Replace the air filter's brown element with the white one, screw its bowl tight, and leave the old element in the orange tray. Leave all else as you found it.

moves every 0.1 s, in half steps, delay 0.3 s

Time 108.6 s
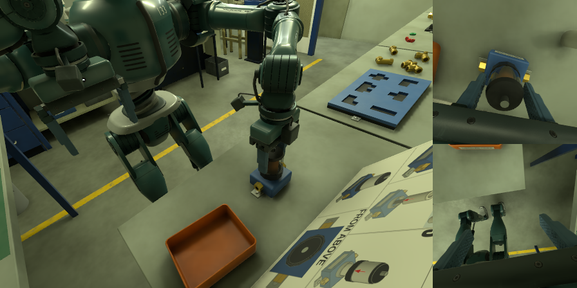C541 R442561334500600500430500428110e375526307 L525598341500600500579500562061e542537414

L500500500498612500500
L500500500498612500500
L500500500500612500500
L500500500500612500500
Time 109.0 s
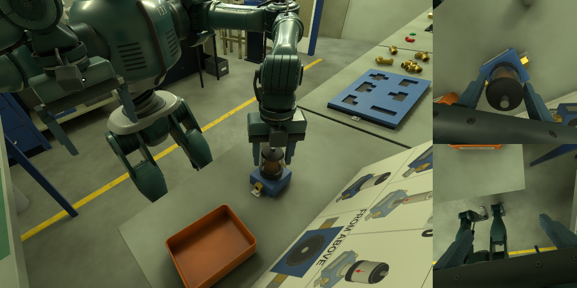C541 R442561334500600500430500428110e375526307 L526598341500600500599500485061e542538414

L500500500500612500500
L500500500500610502500
L500500500500612500500
L500500500500612500500e500492500
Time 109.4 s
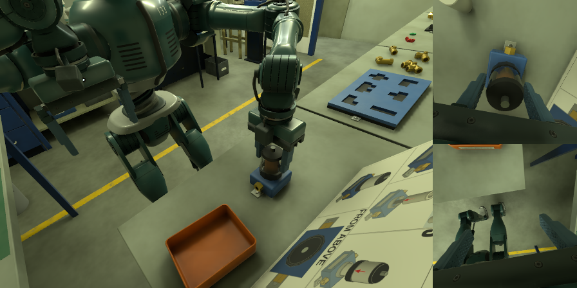C541 R442561334500600500430500428110e375526307 L525598341500600500556500417061e542538415

L500500500500590500500
L500500500500546500500
L500500500
hold
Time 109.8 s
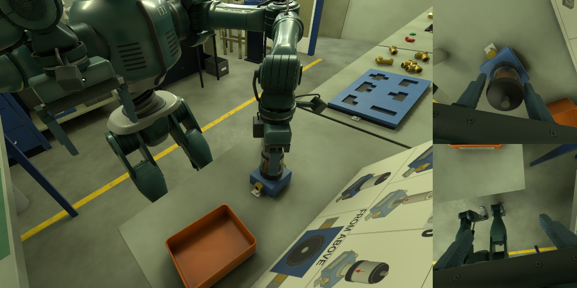C541 R442561334500600500430500428110e375526307 L525598341500600500480500402061e542537415

L500500500500500500460
L500500500500500500460
L500500500500500500460
L500500500500498500460
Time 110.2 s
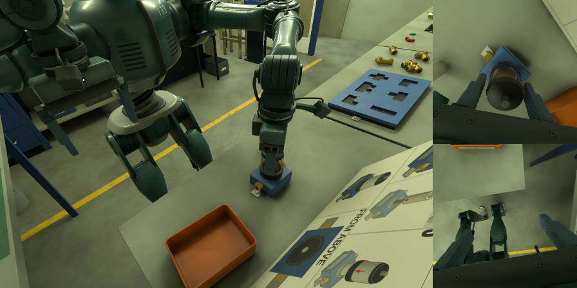C541 R442561334500600500430500428110e375526307 L525598341500600500469500405061e542537415

L500500500500498500490
L500500500500500500490
L500500500500476500490
L500500500500432500500
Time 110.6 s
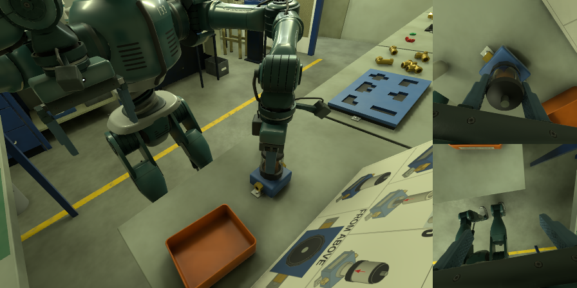C541 R442561334500600500430500428110e375526307 L525598341500600500469500405051e542537415

L500500500500400500500
L500500500500390500500
L500500500502388500500
L500500500502386500500
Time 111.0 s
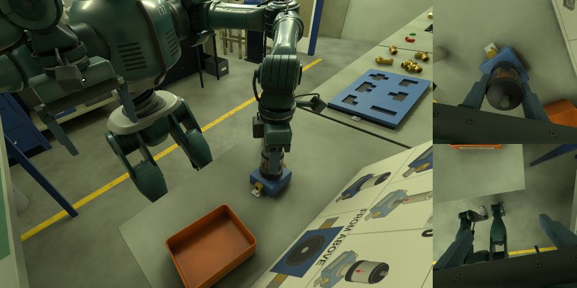C541 R442561334500600500430500428110e375526307 L525598341500600500501500400051e542537415

L500500500502386500500
L500500500502388500500
L500500502502388500500
L500500502502388500500
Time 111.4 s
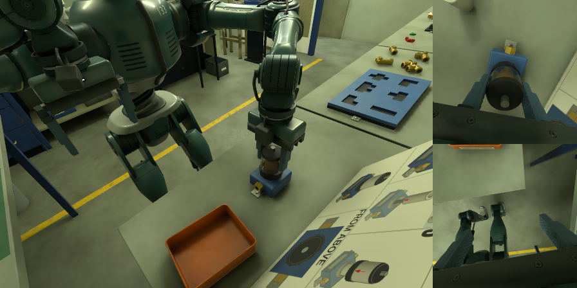C541 R442561334500600500430500428110e375526307 L525598341500600500573499432051e542537414

L500500502502386500500
L500500502502388500500
L500500502502386500500
L500500502502388500500
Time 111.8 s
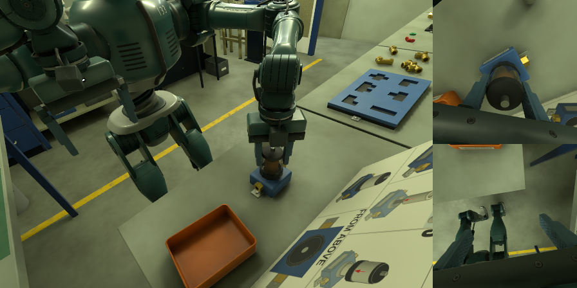C541 R442561334500600500430500428110e375526307 L525598341500600500600500507051e542537415

L500500502502386500500
L500500502500388500500
L500500500500386500500
L500500500502386500500
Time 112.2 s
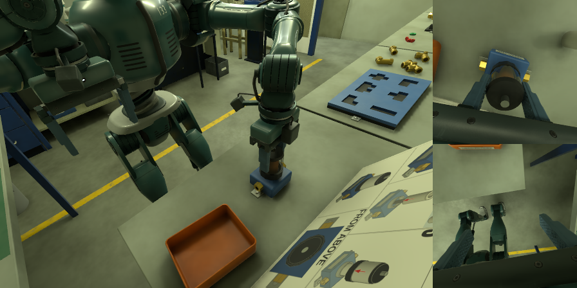C541 R442561334500600500430500428110e375526307 L526598341500600500563500577051e542537414

L500500500500388500500
L500500500500388500500
L500500500500388500500
L500500500500388500500
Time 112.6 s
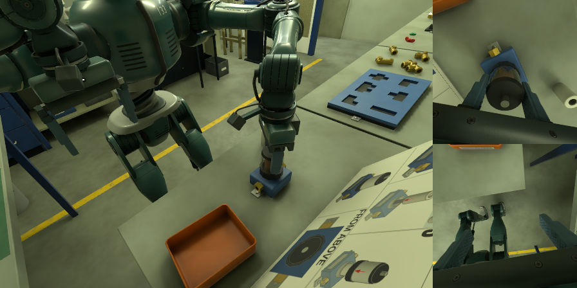C541 R442561334500600500430500428110e375526307 L526597341500600500486500599051e542537414

L500500500500412500500
L500500500500454500500
hold
hold
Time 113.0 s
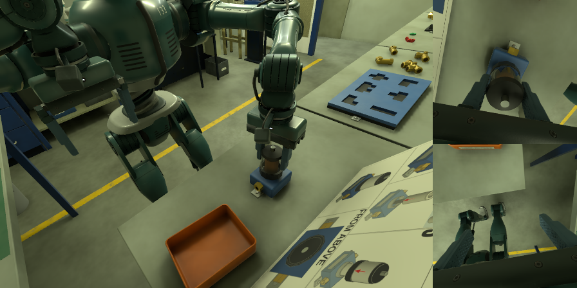C541 R442561334500600500430500428110e375526307 L526597341500600500419500559051e542537415

L500500500500500500510
hold
hold
hold
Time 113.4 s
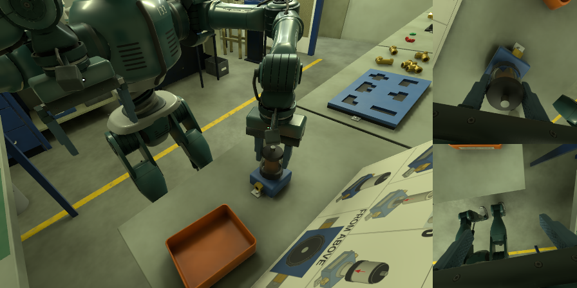C541 R442561334500600500430500428110e375526307 L526597341500600500413500549051e542537415

L500500500500508500500
L500500500500546500500
L500500500500586500500
L500500500500608500500
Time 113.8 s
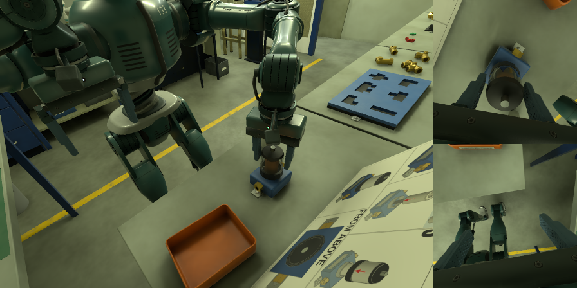C541 R442561334500600500430500428110e375526307 L526597341500600500413500550061e542537415

L500500500500610500500
L500500500500614502500
L500500500500612502500
L500500500500614500500
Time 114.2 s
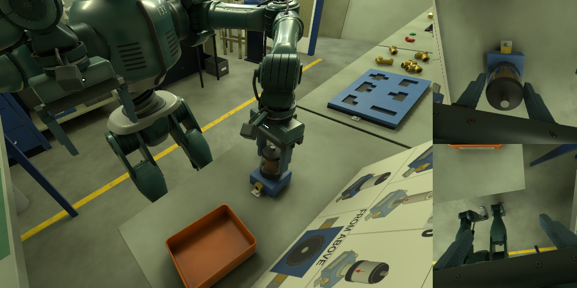C541 R442561334500600500430500428110e375526307 L526597341500600500458500591061e542537415

L500500500500612500500
L500500500500612500500
L500500500498612500500
L498500500498612500500
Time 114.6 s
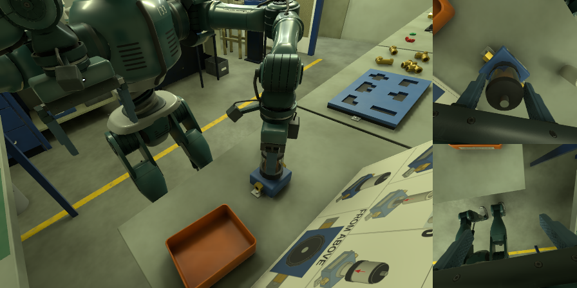C541 R442561334500600500430500428110e375526307 L526597341500600500538500592061e542537415

L500500500500612500500
L500500500500612500500
L500500500500612502500
L500500500500612502500
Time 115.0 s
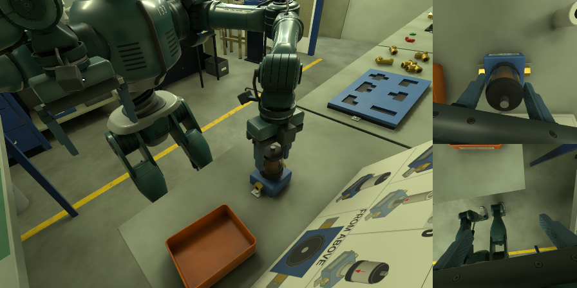C541 R442561334500600500430500428110e375526307 L525597341500600500594500535061e542538415

L500500500500614500500
L500500500500614500500
L500500500500612500500e500490500
L500500500500612500500
